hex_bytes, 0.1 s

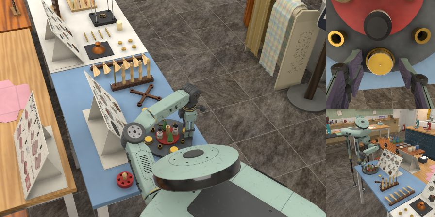R 150 1388 1289, -1 100 0, -28 0 96, 56. Base. Camera 1430, 2 70 72, 100 -2 0

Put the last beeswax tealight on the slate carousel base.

8008007E780080080088A800800800
